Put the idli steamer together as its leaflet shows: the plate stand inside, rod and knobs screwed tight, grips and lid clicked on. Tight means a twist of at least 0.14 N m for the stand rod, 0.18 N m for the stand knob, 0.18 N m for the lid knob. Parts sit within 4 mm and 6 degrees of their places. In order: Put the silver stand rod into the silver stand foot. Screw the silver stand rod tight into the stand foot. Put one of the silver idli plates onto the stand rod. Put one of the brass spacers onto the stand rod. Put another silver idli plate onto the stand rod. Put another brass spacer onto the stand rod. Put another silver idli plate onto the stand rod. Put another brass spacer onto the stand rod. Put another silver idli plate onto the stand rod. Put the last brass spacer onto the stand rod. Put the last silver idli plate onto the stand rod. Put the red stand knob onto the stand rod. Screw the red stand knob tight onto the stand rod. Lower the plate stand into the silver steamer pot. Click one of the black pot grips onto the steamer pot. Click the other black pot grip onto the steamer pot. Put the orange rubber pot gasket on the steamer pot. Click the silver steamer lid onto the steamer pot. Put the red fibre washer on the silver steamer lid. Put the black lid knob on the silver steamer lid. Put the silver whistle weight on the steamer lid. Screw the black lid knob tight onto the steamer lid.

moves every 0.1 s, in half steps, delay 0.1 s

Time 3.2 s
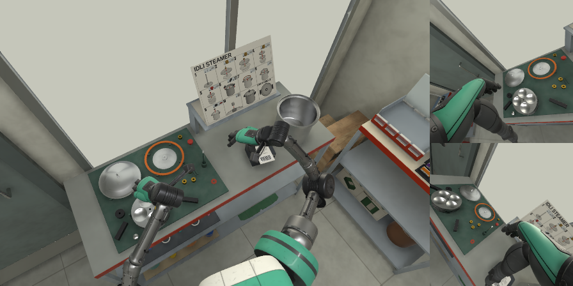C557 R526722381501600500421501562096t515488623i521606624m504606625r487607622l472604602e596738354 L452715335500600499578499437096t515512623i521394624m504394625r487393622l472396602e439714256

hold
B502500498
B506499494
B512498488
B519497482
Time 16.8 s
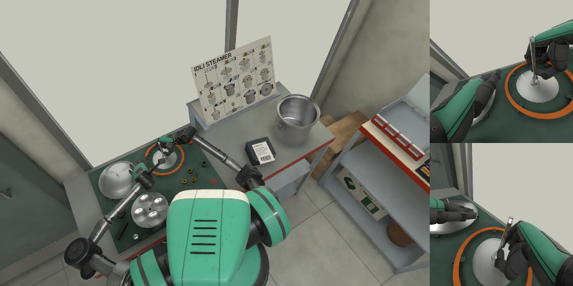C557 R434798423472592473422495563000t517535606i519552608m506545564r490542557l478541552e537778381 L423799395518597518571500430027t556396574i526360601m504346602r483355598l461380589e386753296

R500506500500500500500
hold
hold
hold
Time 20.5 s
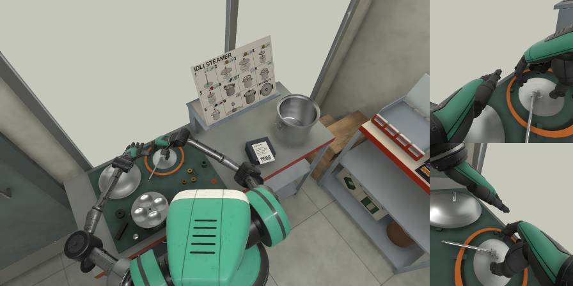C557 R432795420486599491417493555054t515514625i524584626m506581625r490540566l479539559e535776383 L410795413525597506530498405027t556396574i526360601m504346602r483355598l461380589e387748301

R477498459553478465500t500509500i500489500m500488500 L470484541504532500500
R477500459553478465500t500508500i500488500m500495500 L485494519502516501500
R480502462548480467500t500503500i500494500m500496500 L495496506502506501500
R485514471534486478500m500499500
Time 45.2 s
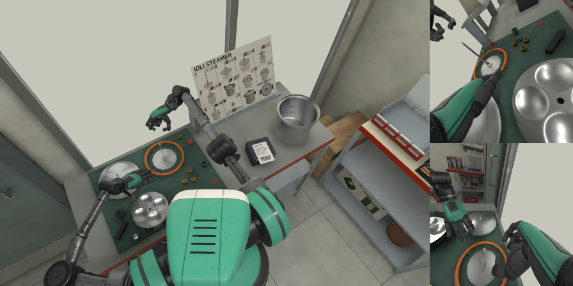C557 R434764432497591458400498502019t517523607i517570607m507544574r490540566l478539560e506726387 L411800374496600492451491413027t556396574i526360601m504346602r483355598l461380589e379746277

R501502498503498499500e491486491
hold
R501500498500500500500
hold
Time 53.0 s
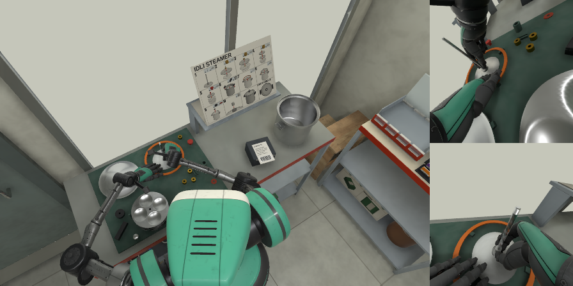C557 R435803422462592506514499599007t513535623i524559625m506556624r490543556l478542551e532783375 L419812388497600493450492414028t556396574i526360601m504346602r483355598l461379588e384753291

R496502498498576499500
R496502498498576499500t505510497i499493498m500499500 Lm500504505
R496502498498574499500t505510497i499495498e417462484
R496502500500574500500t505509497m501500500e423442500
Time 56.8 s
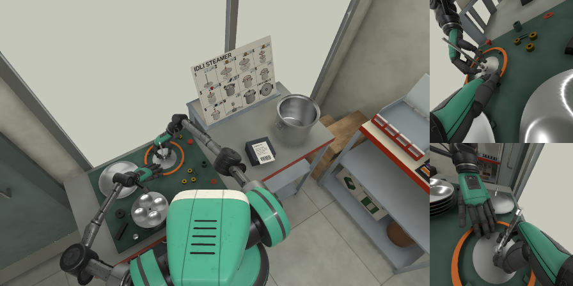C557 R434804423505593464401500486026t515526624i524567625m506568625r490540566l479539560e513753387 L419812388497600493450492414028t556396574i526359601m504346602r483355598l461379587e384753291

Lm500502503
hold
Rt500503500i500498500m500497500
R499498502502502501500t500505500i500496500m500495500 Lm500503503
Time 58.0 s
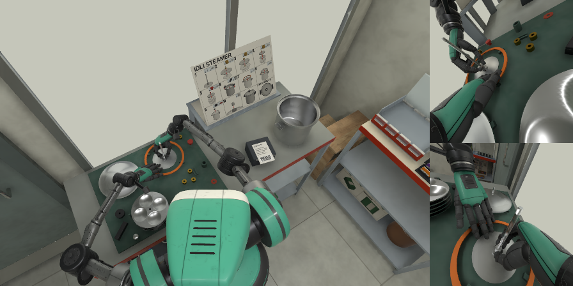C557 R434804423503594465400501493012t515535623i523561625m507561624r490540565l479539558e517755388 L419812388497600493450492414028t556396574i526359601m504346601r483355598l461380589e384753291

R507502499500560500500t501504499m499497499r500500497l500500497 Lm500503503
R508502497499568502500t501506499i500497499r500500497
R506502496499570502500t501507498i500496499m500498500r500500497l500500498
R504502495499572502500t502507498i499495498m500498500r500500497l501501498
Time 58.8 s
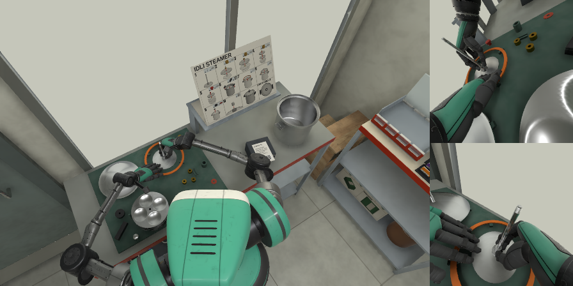C557 R435804423469593481443498582007t514537623i524561625m506557623r490541558l479541552e546768388 L419812388497600493450492414028t556396574i526359600m504347602r483355598l461380589e384753292

R499504493498572499500r499501499l500501499
R498504495500574500500
R496502494500574500500
R496502494498572499500t504510497i498493498r500502499e436514482 Lm501503503
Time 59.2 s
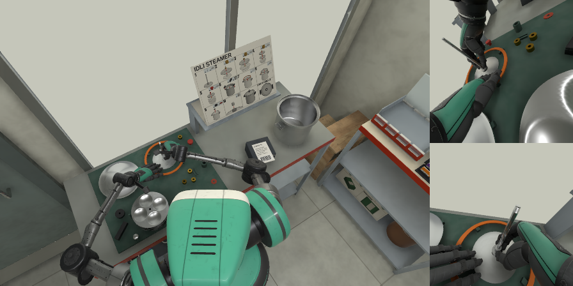C557 R435804422463593496486498599007t514537623i524561625m506557623r490541557l478541551e543773385 L419812388497600493450492414028t556396574i526359600m504347602r483355598l461380589e384753291

R494502495498572499500
R493502497498574499500
R493502497498574499500
R493500497498574499500e411488473
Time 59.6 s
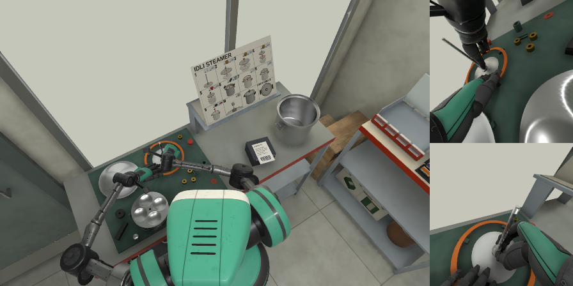C557 R435804422465592515538500592007t514536623i523560625m506557623r490543556l478542551e528775381 L419812388496600493450492413028t556396574i526359600m504347602r483355598l461380589e384753291

R495500498498574499500e410478472
R496500500498572499500
R496500500498566499500e419456476
R497500501499542497500t505511497 Lm502503504
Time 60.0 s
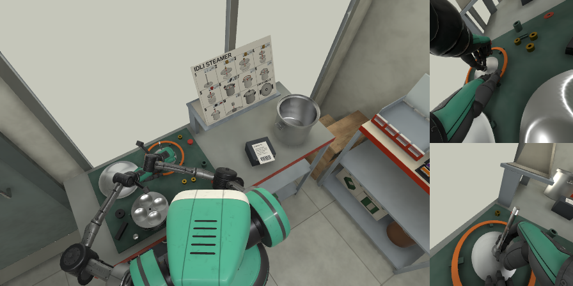C557 R434804422478593530582501557007t513536623i523560625m506557623r490543556l478542551e506769374 L419812388497600493450492413028t556396574i526359600m504346602r483355598l461380589e384753292

hold
hold
Lm501503503
R502498501t502505499i500497499m500500501
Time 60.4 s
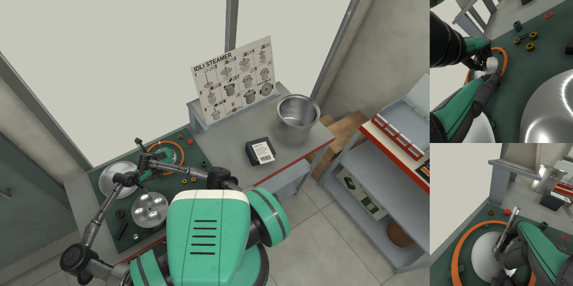C557 R434804422481593532586500551007t514536623i523560625m506557623r490543556l478542551e503767373 L419812388496600493450492413028t556396574i526359600m504346601r483355598l461380589e384753292

R501498503500492500500t499500500i500501500m500501500e513494515
R501500507500456500500t500499500e555504538 Lm502504504
R501502512501418498500t500498500i500501500m500502500
R504504511499398497500t500498500i500502500m500503500 Lm501504505
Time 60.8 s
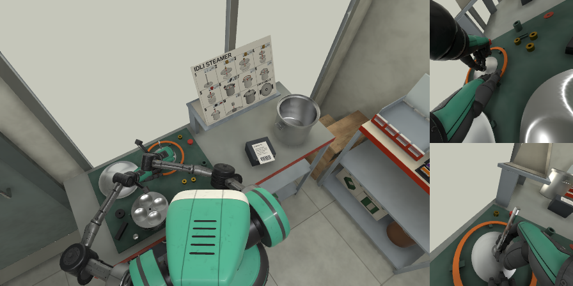C557 R434804423475593527573500568010t513534624i523562625m506557623r490543556l478542551e508767377 L419812388497600493450492414028t556396574i526359600m505346601r483355598l461380588e384752292

R504504506499392497500t500497500i500503500m500504500
R504504506500392500500t501493500i500505500m500510502r500500503l500499503
R502502505499392502500t502493500m500511502r500499504
R502502505500390500500m501511503r500498507l501497504e589476525
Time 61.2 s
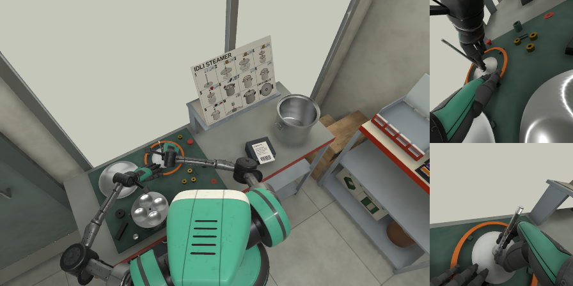C557 R434805424464593499496499600024t514528624i523567625m506566624r490542559l478541553e538770387 L419812388497600493450492413028t556396574i526359600m505347602r483355598l461380588e384752291

R500500504500392500500m501504501l501499504
R499498506499400502500m500499500r500500503l500499504 Lm501503503
R497496507499410502500t500500501r500500502
R497496507499414502500r500500502l500500502
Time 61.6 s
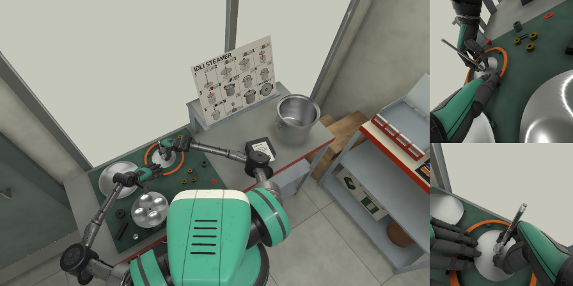C557 R434805424476594476430500571028t515525624i523567625m506569625r490541564l478539558e545763391 L419812388497600493450492413028t556396574i526359600m505347602r483355598l461380588e384752291

R496496505500414500500m500498500
R496496505500418500500r500499501
R495496502499432502500r500499501 Lm500504504
R496498500499448502500
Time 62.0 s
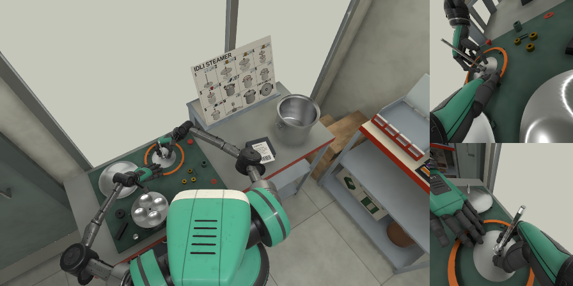C557 R434805424492594466404501526027t515526625i523567625m506568625r490541566l478539559e535761391 L419812388497600493450492414028t556396574i526359600m505346602r483355598l461380588e384752291

R497500501500456500500
R497500501501456498500
R498500499500462500500m500501500
R498500499500478500500
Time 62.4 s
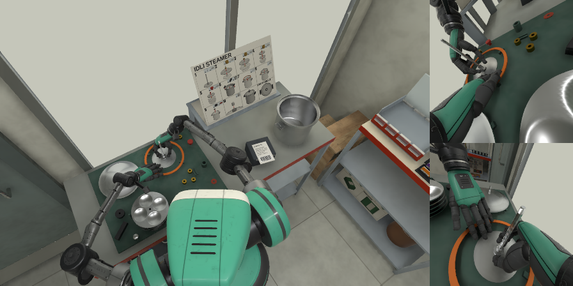C557 R434805424503593464400501493027t515526625i523567625m506567625r490540566l478539559e519754389 L419812388496600493450492414028t556396574i526359600m504347602r483355598l461380588e384752292

hold
Lm500504505
R502500501
hold
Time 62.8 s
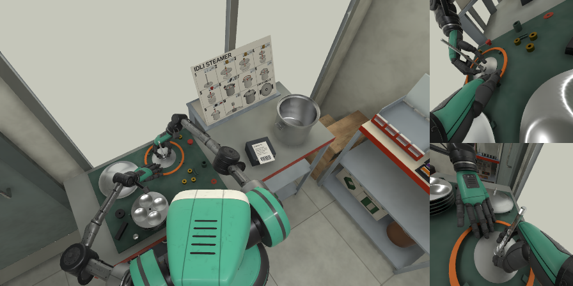C557 R434805424505593465401501487027t515526625i523567625m506568625r490540566l478539559e511750387 L419812388497600493450492414028t556396574i526359600m504347602r483355598l461380588e384752292

hold
R497498501502498501500t500505500i500497500m500497500
R497496501t500506500i500496500m500495500
Rt500506500i500496500 Lm501503504
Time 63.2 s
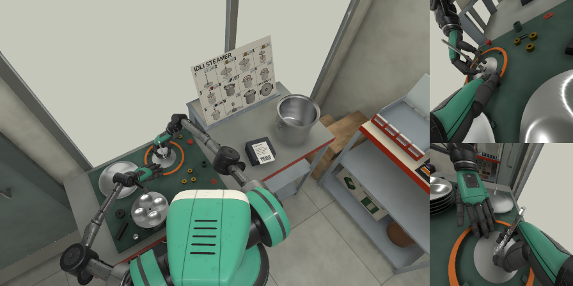C557 R434805424505594465401501486021t515529625i523565625m506566625r490540566l478539559e511750387 L419812388497600493450492414028t556396574i526359600m504347602r483355598l461380588e384752291

R500498500500502500500t500505500i500495500m500495500
Ri500495500m500501500 Lm501504504
R502500501500504500500t500503499i500499500m500499500 Lm501507507
R502502501500510500500t500506498i500499499m500497499r500500498l501500499 Lm500506506
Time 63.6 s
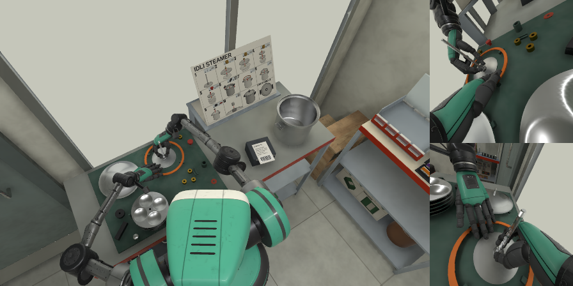C557 R434804424505594466401501487013t515533625i523560625m506564625r490540566l478539559e512750387 L419812388497600493450493414028t556396574i526359600m505347603r483355598l461380588e384752291

R502504501500520500500t501508497i500499499m500496498r500500497l501500497e552522517 Lm500502502
R504504502500538500500t500505498i500499499r500500497 Lm500502502
R506504501500554500500t500507498i500498500m500496499r500500497l500500498
R507504499500564500500l500501498
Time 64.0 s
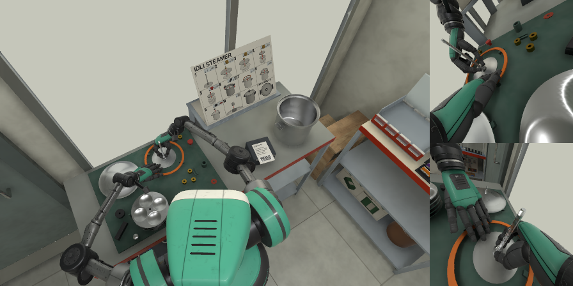C557 R434805424498594466400501508011t515535624i523560625m506562624r490540563l479539557e523755390 L419812388497600493450492414028t556396574i526359600m504347602r483355598l460379588e384752291

R507504499499568502500i499497499r500501498 Lm501503503
R505504498499572502500t502507498i499496499r500501498l500501498
R506506496499572502500t502508497i499495498m499496499r500501498
R506506496499572502500t502509497r500501498l500501498
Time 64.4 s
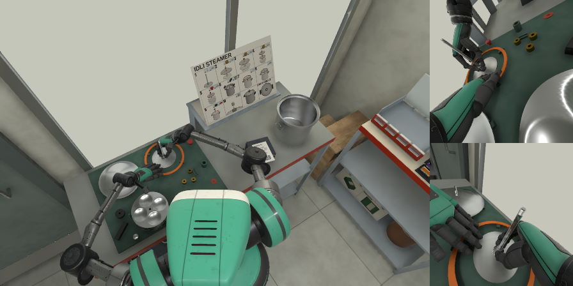C557 R434804424481594472417499555009t514537623i523560625m507562624r490541560l479540554e541760392 L419812388497600493450492414028t556396574i526359600m504346601r483355598l460379588e384752291

R504506495497572501500t502510497i499494498m499495499r500501498
R504506495498574499500t503511497r500501498l500501498 Lm500504504
R502506496500574500500i499493498r499501498
R502506496500574500500m500495499r499501498e467518491
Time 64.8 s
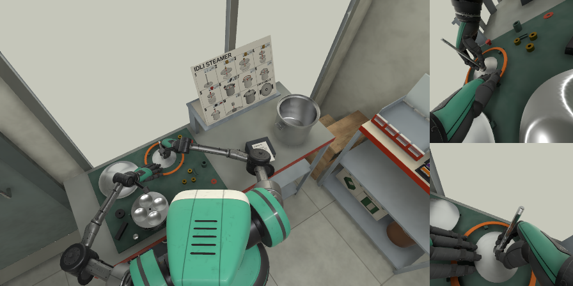C557 R434804423467593485456498590008t514538623i524560625m506561624r490542558l478542552e546762391 L419812388497600493450492414028t556396574i526359600m505346601r483355598l460379588e384752292

R502506496498574499500 Lm500504505
R499506497499574497500 Lm500505505
R497504497499574497500
R498504495498574499500e421510479 Lm500504504
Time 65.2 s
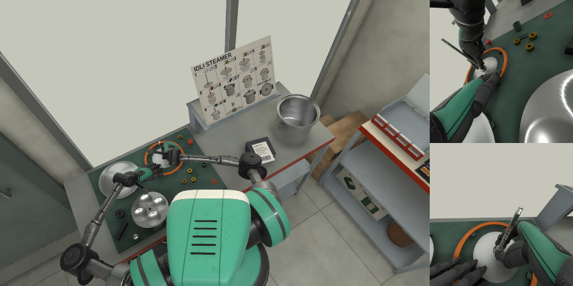C557 R434804423463593504507498600008t515537624i524560625m506561624r490543557l478542552e538766389 L419812388497600493450492414028t556396574i526359600m505347602r483355598l460379588e384752292

R497504497498574499500
R497504497499574497500 Lm500503504
R495502496499576497500 Lm500504505
R496502498498574499500 Lm500505506
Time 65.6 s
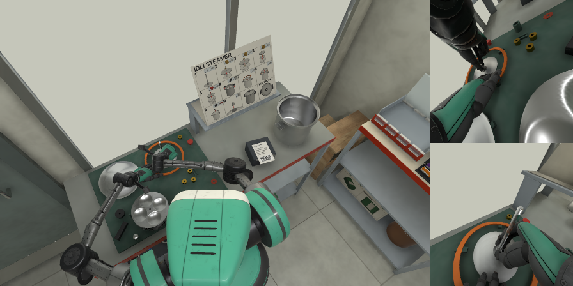C557 R433804423470593522557499582008t515537624i524559625m506561624r490543557l478542552e521767384 L419812388497600493450492414028t556396574i526359600m505347602r483355598l460379588e384753292

R496502498498572499500e410468461 Lm499504505
R499502497501550498500
hold
Lm499503504
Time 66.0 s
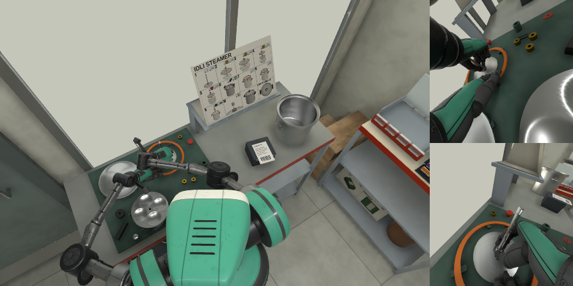C557 R433804423482593532585498552008t515537624i524559625m506560624r490543557l478542552e503762376 L419812388497600493450493414028t556396574i526359600m505347602r483355598l460379588e384753291

Rt504511496m500497500l500500499 Lm499503503
Rt503510497m500498500 Lm499505505
Rt501504499i499498499m500499500l501500500 Lm499503503
R500500500497498501500t499500500i500501500m500501500l500500501e507492510
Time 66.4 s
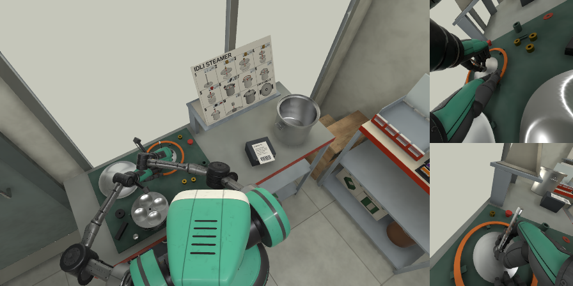C557 R433804423482593532586498552008t515537624i524559625m506560624r490543556l478542551e503762376 L420812388497600494450493414027t556396574i526359600m504349605r483355598l460379588e384753291

R503500503497466501500t499499500i500501500e548498535 Lm499501500
R507502510500428500500t500498500i500501500m500502500
R509504509500404500500t500498500i500502500m500503500 Lm500501499
R507504508500394500500t500496500i500504500m500506501r500500501
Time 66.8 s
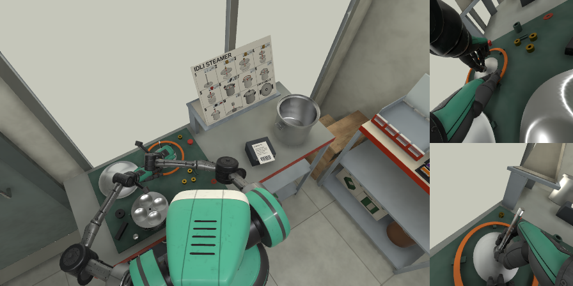C557 R433804423473593524563499577013t515533624i524561625m506561624r490543556l478542552e512763382 L420812388497600494450493414027t556396574i526359600m504348604r483355598l460379588e384752291

R506504507500392500500t500492499i500506500m500510501r500500503l500500502 Lm500502500
R504502506500392500500t500493500m500511502r500500504l501498505e614486530 Lm500503502
R502498505499392502500m500503501r500500504l501499503 Lm500501500
R501496507499394502500m500498500r500498505l501498504 Lm500500499
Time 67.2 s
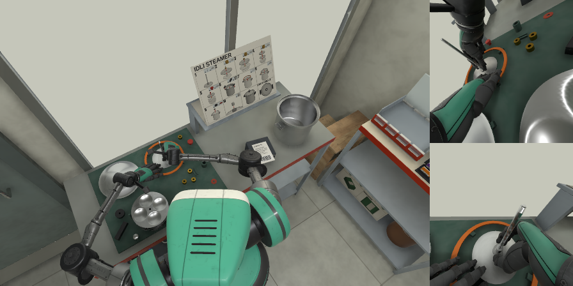C557 R434805423466594494481499598028t515526624i524567625m506571625r490543561l478540555e542762391 L419812388496600493450492414028t556396574i526359600m504347600r483355598l460379588e384753292

R499494506500402500500m500496500 Lm500499499
R497494507500412500500r500498503l501499503 Lm500503504
R497494507499418502500r500500502 Lm500504505
R495494506499422502500r500500502 Lm500504506
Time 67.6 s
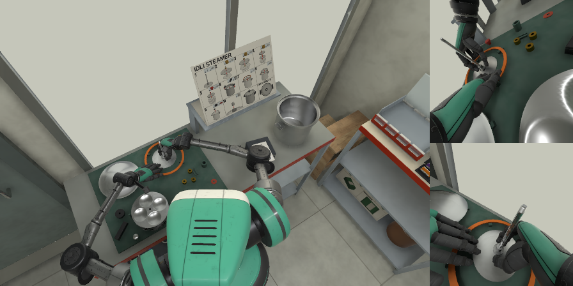C557 R435805424479594474424501565027t515525624i524568625m506568625r490540565l479539559e545757393 L419812388496600493450492414028t556396574i526359600m505347600r483355598l460379587e384753292

R493496506501422503500l500500501 Lm499500501
R494496504501426503500 Lm499501502
R495496502499440502500 Lm499503504l500500499
R497498501500454500500 Lm500505505
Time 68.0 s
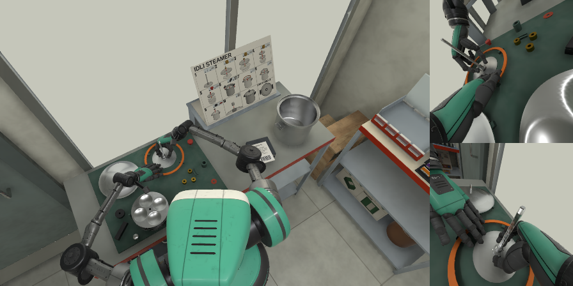C557 R434805424492594466403500523027t515525624i524568625m506567625r490540566l478539560e535757393 L419812388496600493450492414028t556396574i526359600m504346601r483355598l460379587e384753292

R497500501501460498500
R497498503501462498500 Lm500504505l499497496
R497498501500462500500
R498498499502474501500 Li500500499
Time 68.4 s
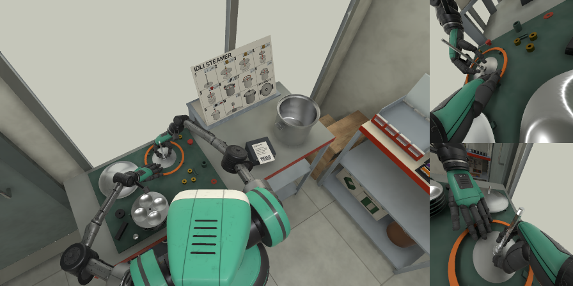C557 R434805424503594465400501494027t515525624i524568625m506567625r490540566l478539560e520753390 L420812388496600493450492414028t556396574i526359600m504347602r483355598l461380589e384753292

hold
hold
Li501496495m499504504
hold
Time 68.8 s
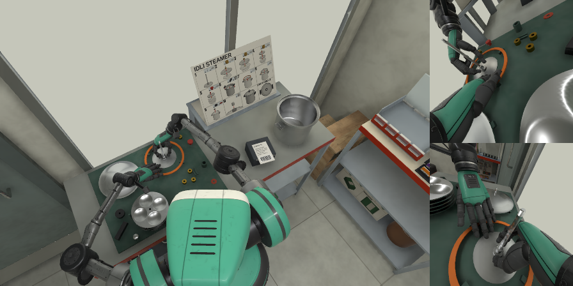C557 R434804424506594466401501485027t515525624i524568625m506567625r490540566l478539560e512749387 L419812388497600493450492414027t556396574i526361602m504347603r483355598l460380588e384753292

hold
R501500503498500499500t500505500i500496500m500496500
Li500497496m499503503
R499500502t500505500i500496500m500495500
